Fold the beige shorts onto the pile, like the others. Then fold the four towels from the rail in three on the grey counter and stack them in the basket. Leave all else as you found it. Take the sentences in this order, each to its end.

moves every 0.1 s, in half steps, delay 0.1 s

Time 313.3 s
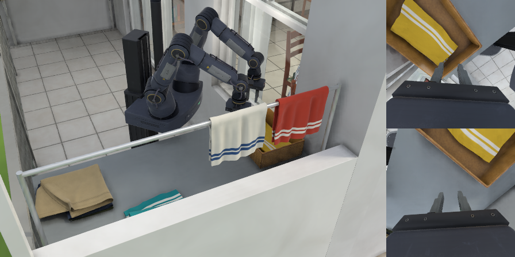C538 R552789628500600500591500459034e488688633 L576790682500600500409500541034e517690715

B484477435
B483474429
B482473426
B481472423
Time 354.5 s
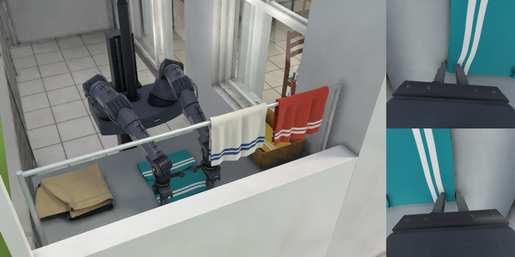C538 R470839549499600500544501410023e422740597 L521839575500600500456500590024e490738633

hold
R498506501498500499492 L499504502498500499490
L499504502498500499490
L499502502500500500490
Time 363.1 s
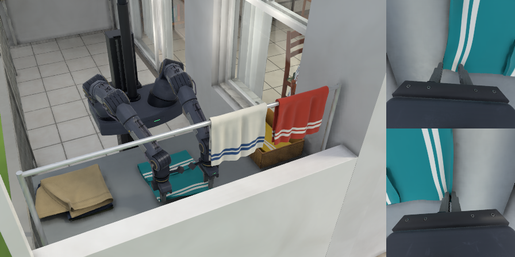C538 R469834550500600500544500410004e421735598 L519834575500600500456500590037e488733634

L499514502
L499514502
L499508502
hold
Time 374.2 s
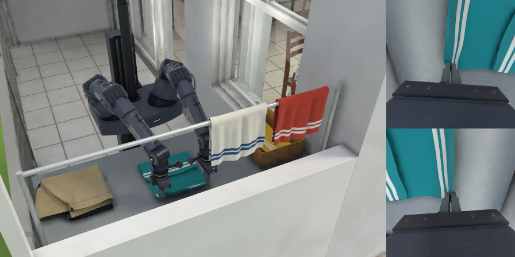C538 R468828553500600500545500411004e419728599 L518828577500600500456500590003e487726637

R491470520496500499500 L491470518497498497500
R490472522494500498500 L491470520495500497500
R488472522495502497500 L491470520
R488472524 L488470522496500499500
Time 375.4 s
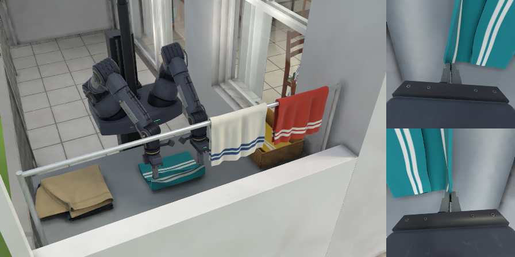C538 R460815569505599488544487411004e411705611 L510816593506599489456512589003e478704649

R478496544495500497500 L479496542492500498500
R478496544493500496500 L481496542495500497500
R478498544492500498500e493474525 L481498542495500497500
R478498544492500498500e495476526 L479498542493500496500
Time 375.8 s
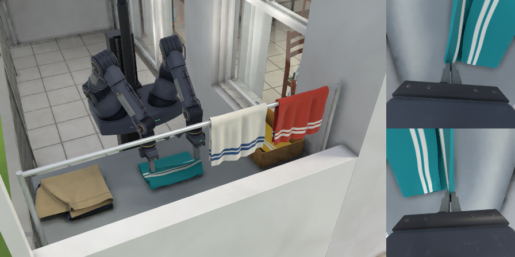C538 R455815580508598483543481412004e409697619 L505815603508598484456518588003e476697657

R481498542493500496500e500478531 L479498542493500496500
R481500542493500496500 L481500541493500496500
R481506542493500496500 L482506539493500496500
R481512541492500498500 L482512539495500497500
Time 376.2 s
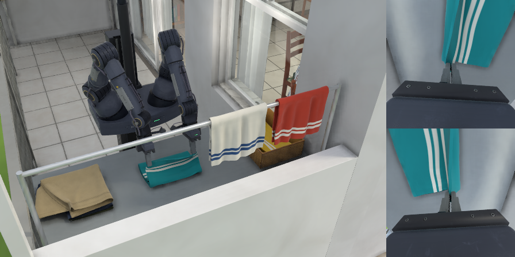C538 R451815587511597479543476413004e409693624 L501815610511597479457524587003e475693661

R482520537494500498500 L483518535495500497500
R482524537494500498500 L483522535493500496500
R483524535493500496500 L485524533493500496500
R483524535493500496500 L486524531494500498500
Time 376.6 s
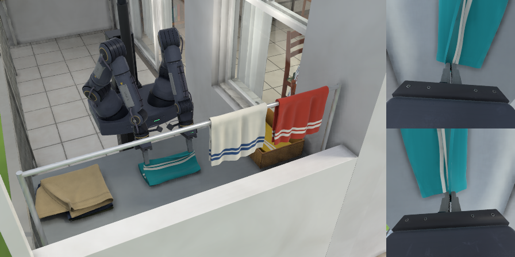C538 R447821596513596473542471414004e419692634 L497820618514596474458530586003e475692662

R486524531495500497500 L486524529494500498500
R486524529494500498500 L487524528495500497500
R485522525494500498500 L488522524495500497500
R487522526494500498500 L488522522
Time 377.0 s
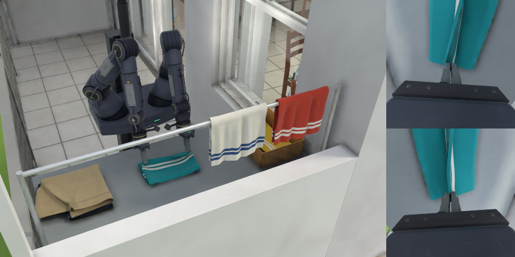C538 R444826602514594470542466415004e431696643 L495826624515594470458534584003e477694660

R488522524497500497500 L488522522496500499500
R489522520497500497500 L491522520496500499500e520518480
R491522518e535528515 L492522516497500497500e520520480
R492518516496500499500e529526514 L494520515497500497500e513520483
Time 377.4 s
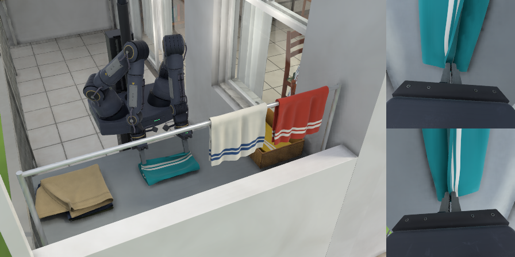C538 R442831606516593468541464416004e440702649 L493831628516593468458536584003e480698656

R493512511e518516509
Re507506504 L497502503
hold
hold
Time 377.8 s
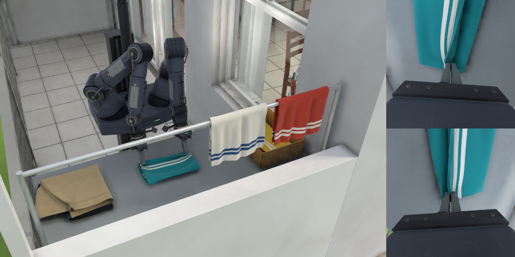C538 R441832608516593466541463417004e442704650 L492832629517593467459537583003e481700654

R499498502502500501500 L498498506502500501500
R497500503 L496500507503500503500
R495500505504498501500 L496500509
R495500505 L498500508502500501500
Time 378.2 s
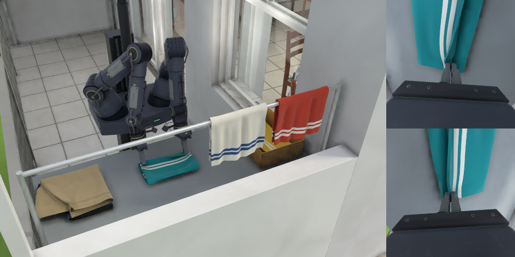C538 R441833608516593468541464416004e441703649 L492833630516594468458535584003e481699655

R497500503502500501500 L498500506502500501500
hold
hold
R499498502501500502514 L498498501502500501515
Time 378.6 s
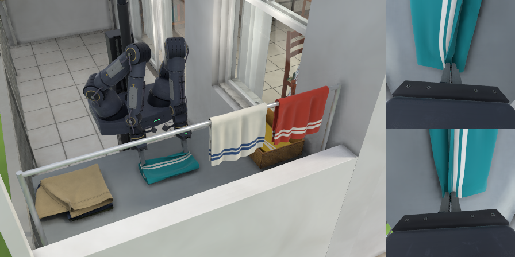C538 R440833608515594469542466416004e440703647 L492833630515594469458534584003e481699655

R498496501503500503524 L497498503505500503525
R498496501505500503500 L497496503507500504500
R499496502507500504529 L499496502508500502540
R499496502508500502500 L499496502508500502500
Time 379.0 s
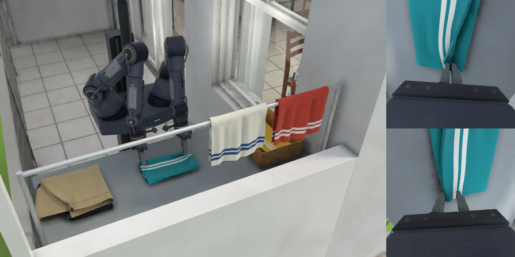C538 R440832609513596473543470415042e436700644 L491832631513596474458529586019e480698656

R498496499508500502513 L497496503507500504536
R499496502505500503500 L498496501505500503500
R499494502505500503500 L499496502504500501500
L499498502502500501500
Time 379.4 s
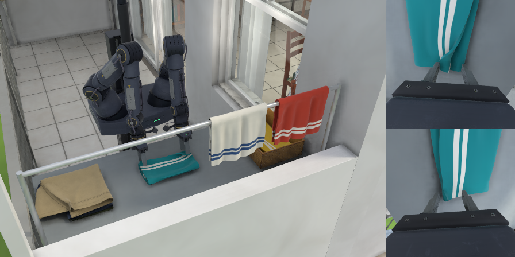C538 R440831609511597478543476413055e431698638 L491832631511597478457525587055e479697656

R498498499 L498498501
hold
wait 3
R499500504
hold
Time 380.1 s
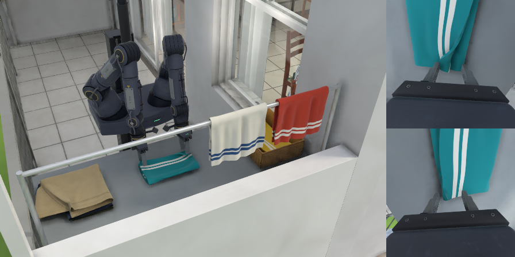C538 R440831608511597478543476413055e430698638 L491831631511597478457524587055e479697657

hold
R498500501
hold
hold
R501494502503500503504 L498494501505500503504
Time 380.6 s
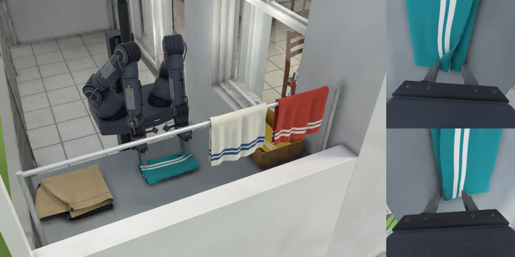C538 R440832609511597478543476413055e431698638 L491831631511597478457524587055e479697657

R503488503509500504500 L495488503509500504500
R506482502511502505500 L495484503511500505500
R506480500511502505503 L493482502513500505503
R506482502511500505500 L495482503513500505500
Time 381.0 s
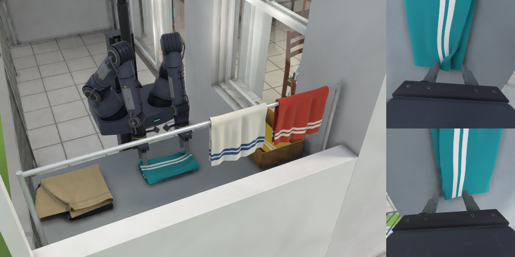C538 R441829609507599486543484411059e421695631 L490829631507599486456515589059e476695659

R504484501511500505500 L496484501509500504500
L498490501505500503500
R499496502
hold
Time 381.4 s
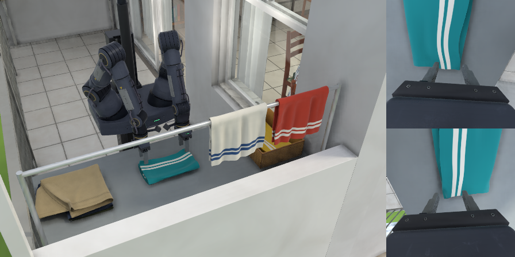C538 R442827609504599491544490411058e416694627 L490826631504600491456510589058e474694660

R499498502
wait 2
R502504501 L499504502
R504510501502500501503 L498510499502500501503
R504514499504500501500e502516478 L499514498
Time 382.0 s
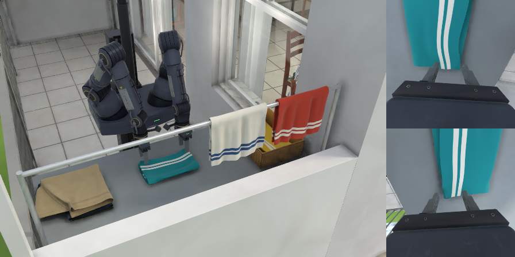C538 R442827609504599491544490411058e416695627 L490827631504600491456510589058e475694659

R505516497504500501496e502516476 L498516499502498501496
R504518499e507518481 L498518499502500501500
R504518499502500501495e510518484 L498518499501500502492
R506516500502498501500 L498516499501500502500
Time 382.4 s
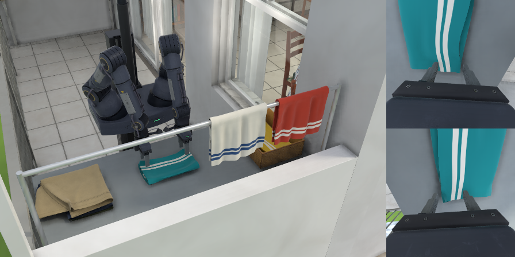C538 R443831608503600493544492410061e418699622 L489831631504600493456508589060e476698655

R506516502504498501491 L498516499502500501500
R504514501 L498514499502500501500
R502512499 L501512498502500501500
hold
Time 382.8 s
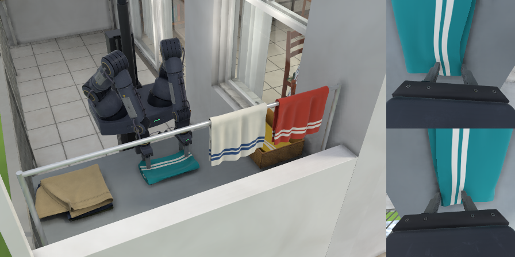C538 R445835608503600495545494411052e420702620 L489835630503600495455506589053e477701652

R500502500 L499502502
R499498502500500500500
hold
hold
hold
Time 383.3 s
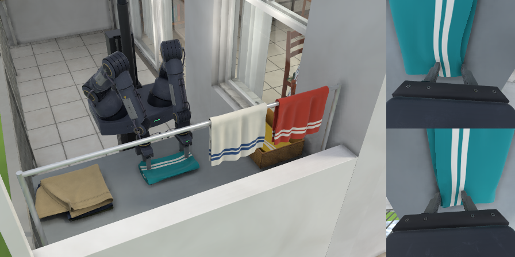C538 R445835608503600495545495411052e420702620 L489835630503600495456506589053e477701652

hold
R500502500 L499502502
R500508500 L499506502
R499512502
R499508502 L500502500500500500497
R499504502
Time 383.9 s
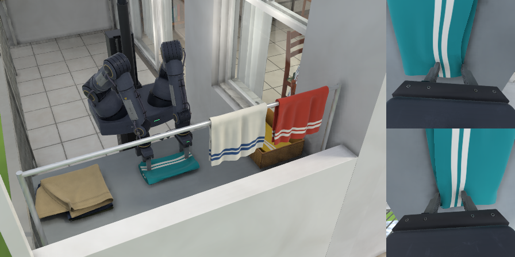C538 R445837608503600495545495411052e421703619 L489836630503600495456506589053e477702651

R499504502
R499502502500500500490 L499502502500500500490
R499502502500500500490
R499502502502500501490
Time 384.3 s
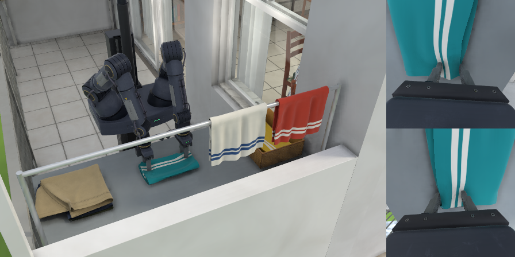C538 R445837608503600495545494411051e422704619 L490837630503600495456505589043e478702651

R498504501 L498502501
hold
hold
R497502503499500502492 L499502502500500500490
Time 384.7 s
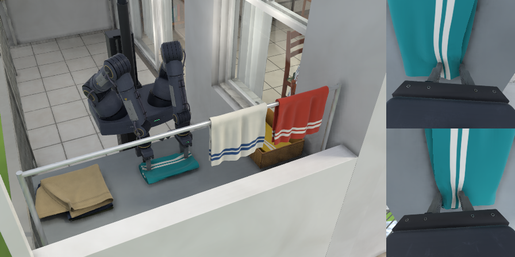C538 R445837608503600496545495411042e422704619 L489837630503600495455505589043e477703651

L499502502500500500490
R497504503 L499502502500500500490
hold
hold
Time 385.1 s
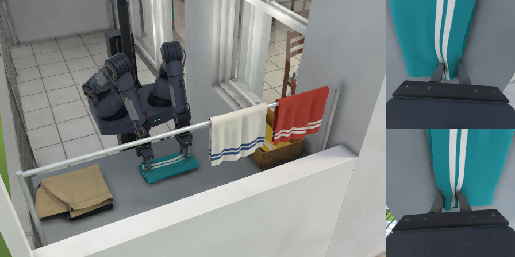C538 R445837608503600495545494411035e422704619 L489837630503600495456506589034e478703651

hold
R497504503502500501490 L500502500500500500492
hold
hold
L501502502
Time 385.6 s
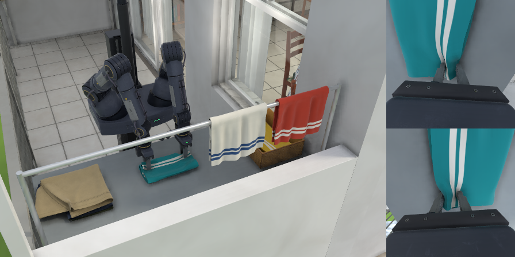C538 R445837608503600495545495411028e422704619 L489837630502600495456505589026e478703651

hold
hold
R495504503500500500490 L499504502500500500490
hold
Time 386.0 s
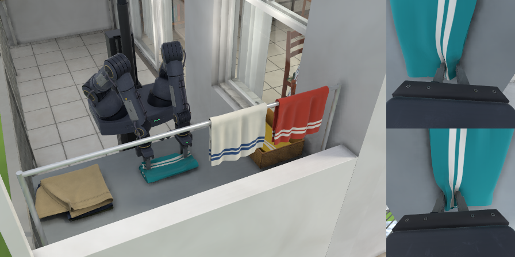C538 R445837608503600495545494411020e422704619 L489837630502600495456505589026e478703651

L501502502
hold
hold
R496504501501500502496
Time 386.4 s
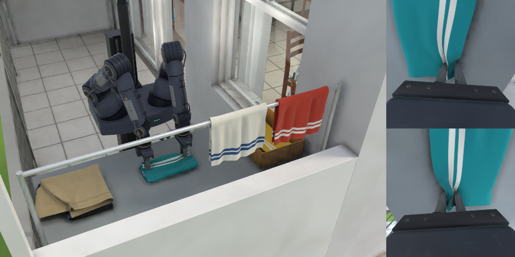C538 R445837608504600495545494411018e422704619 L489837630502600495456505589018e478703651

R496504501501500502490 L501502502500500500491
R496504501499500502493
hold
hold
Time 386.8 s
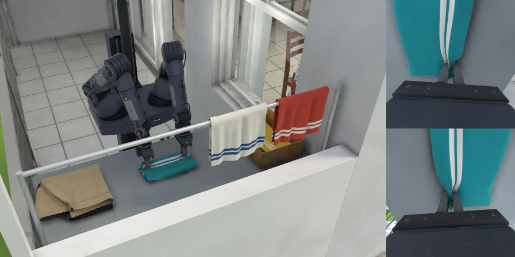C538 R445837608503600495545494411011e422704619 L489837630502600495456505589011e478703651

R496504501501502502494 L501504502501500498494
R496504501501502502494 L501502502501500498494
R496504501500500500494 L501502502500498500495
L501504502
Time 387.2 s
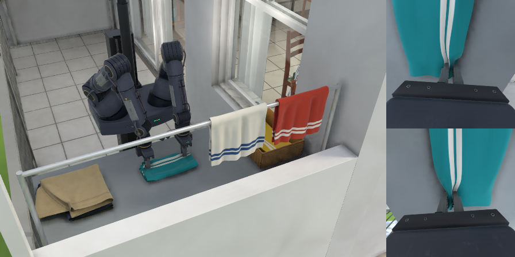C538 R445837608503600496545495411010e422704619 L489837630502600495455506589009e478703651

R496504501499500502495
R494504500499502502495 L501502502
R496504501499502502495
hold
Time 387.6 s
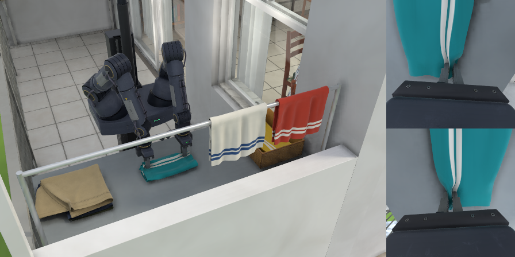C538 R445837608503600495544494411009e422704619 L489837630502600495455506589009e478703651

hold
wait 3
R496496499 L502496501
R496488499 L502490501501500498500
R496484499 L502484499
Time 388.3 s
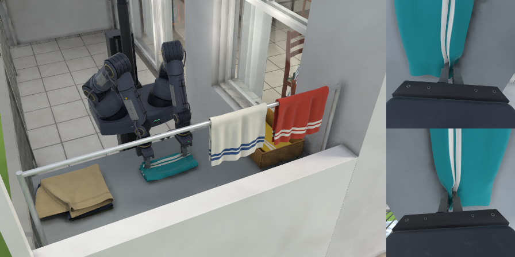C538 R445836607503600495544495411009e421703620 L489836630502600495455506589008e478702652

R499480498 L501480498
R501478498 L501478498502500501500
R501476498 L501478498
R501480498 L501480498
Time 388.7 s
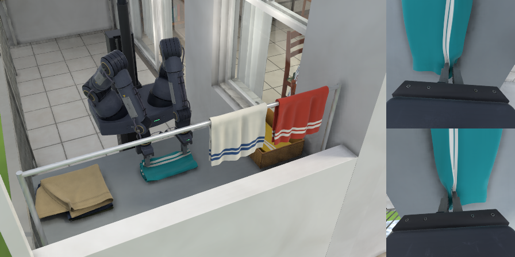C538 R445832607502600495544495410008e418700621 L490832629502600496455505589008e476699654

R501482498 L501482498501502498500
hold
L500496500500500500500
hold
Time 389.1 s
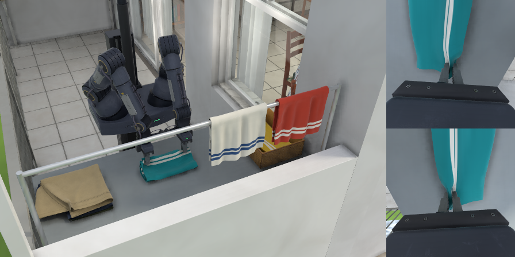C538 R446830606502600495544495410008e416699621 L490829628503600496456505590008e474698656

hold
R501490498 L501490498
R503480495 L503480495
R504472493502500501500 L504474493
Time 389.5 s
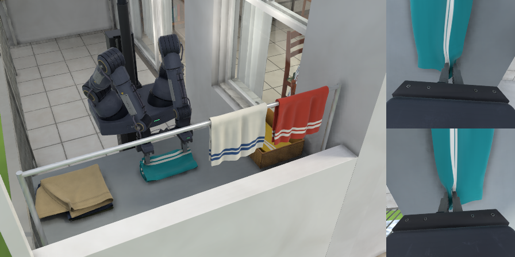C538 R446827606502600495544495411008e415698621 L490827627503600496456505590008e474696657

R504470491 L504472493502500501500
R507470489 L504470491
R506470491 L505470489
R504472493501500502500 L504474491
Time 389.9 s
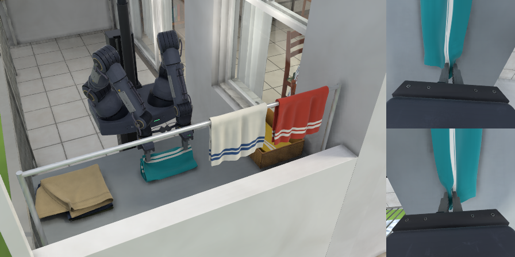C538 R447822604502600496544496410008e411696621 L491822625502600497456504590008e473694660

R504476493 L502478494501498502500
R503486497 L501486496
L500494500500500500500
hold
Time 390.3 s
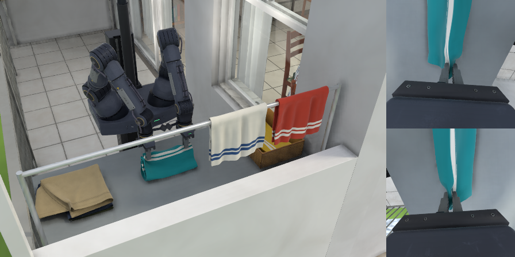C538 R448818602501600497544497410008e408694622 L492818624501600497455503589008e473692662

hold
hold
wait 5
R501488496 L503486497
R504474491 L504474491
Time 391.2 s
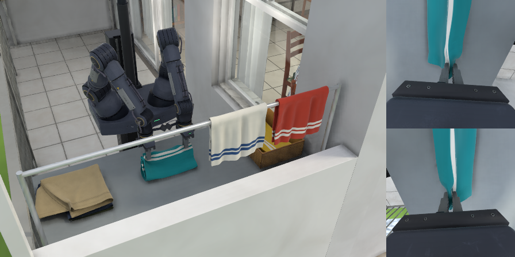C538 R448818602501600497544497410008e408694622 L492818624502600497455503589008e473692663

R505466487e476494496 L505466489502500501500e493492511
R505462487502500501500e474494495 L507462487e493492513
R505460487 L505458487502500501500e496490515
R505456489 L505456489e497488518
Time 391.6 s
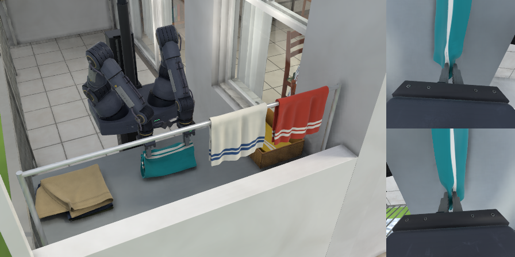C538 R449811599501600498544498410008e402692622 L493811621502600498456503590008e472689666

R502454492 L504454493501500502500e497488520
R501450496502500501500 L501452496
R501450498 L501450498502500501500
R501448498 L501448498
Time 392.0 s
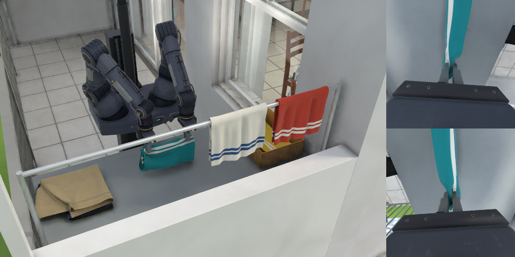C538 R450800597501600499544498410008e397689625 L494801619500600498456502590008e471686672

R499450498 L501450498502500501500
R499450498 L498448499
R498452499 L498450499
R498452499501500502500 L498452499502500501500
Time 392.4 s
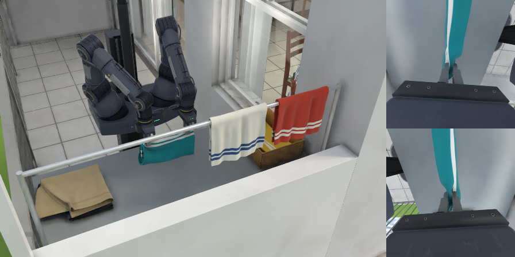C538 R450790597501600499544498410008e393686629 L494789618500600499456501590008e471683678

R498454499 L498456499
R498458499 L498460499e496494515
R498462501 L498462501e495494513
R498468501 L496468501
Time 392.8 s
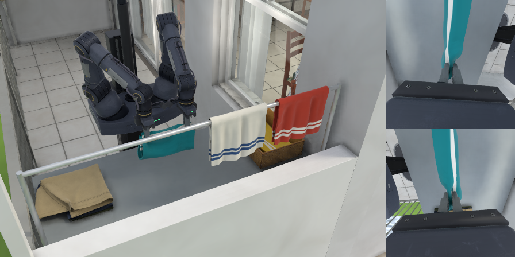C538 R450780596500600499544499410008e390684631 L494780618500600500456500590008e471681682

R498480501 L498480501
R498492501502500501500
hold
hold
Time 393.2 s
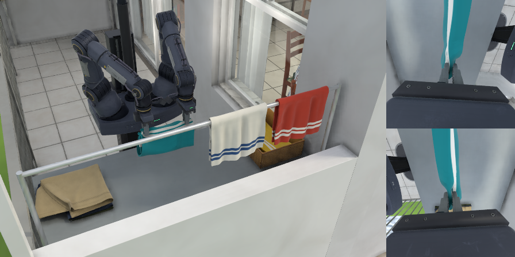C538 R450777596500600500544500410008e389684632 L494777618500600500455500590008e471681683

R499500502
hold
hold
hold
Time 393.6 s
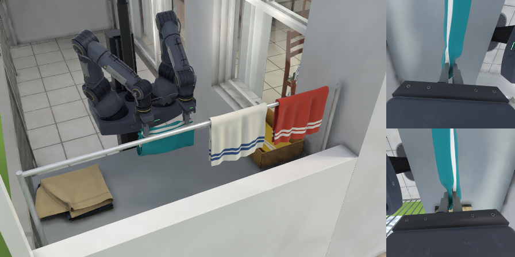C538 R450777596500600500544500410008e389684632 L494777618500600500456500590008e471681683

hold
hold
hold
hold
B501501503
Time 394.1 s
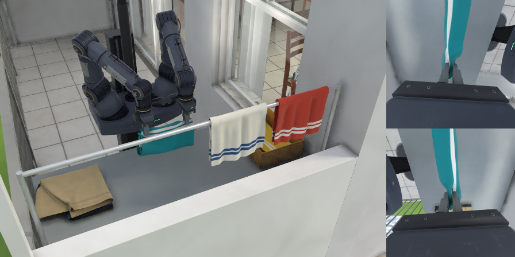C538 R450777596500600500544500410008e389684632 L494777618500600500456500590008e471681683

B503504511
B505509523
B507513534
L503500505 B509517545
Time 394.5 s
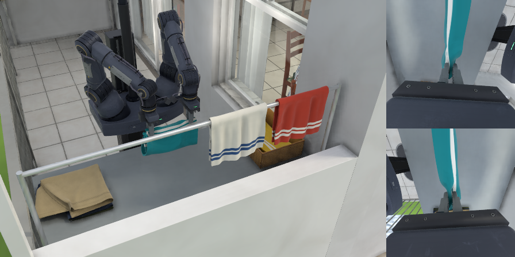C538 R457777597500600500548500413008e393684630 L500777621501600500451500587008e473681685

B511521554
B513524562
B514526568
R500498504500498500500 B515528574
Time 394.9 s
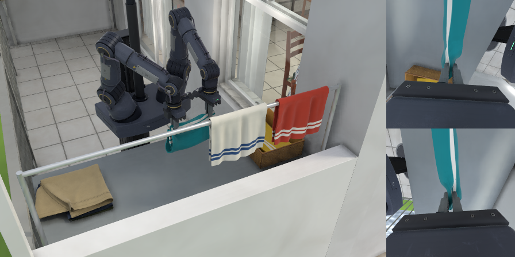C538 R486777605500600500563500422008e415684627 L524777636500600500437500578008e486681693

B516530577
B516530577
B516531579
R499498502 B515530577
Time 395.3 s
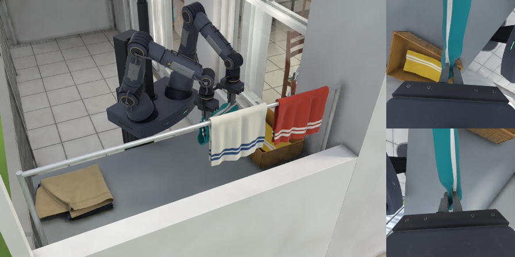C538 R525777626500600500581500441008e455684630 L554777666500600500419500559008e504681714

B515528573
B514525566
B512522558
B510520550
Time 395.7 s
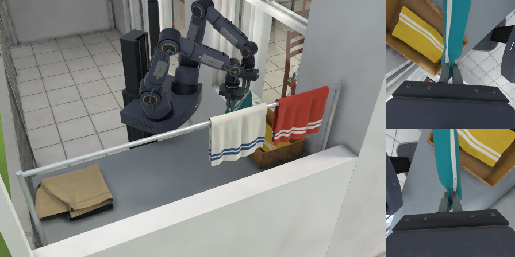C538 R552777650500600500591500459008e482684639 L572777694500600500409500542008e513680731

B508516540
B506511529
B504506519
B502502507
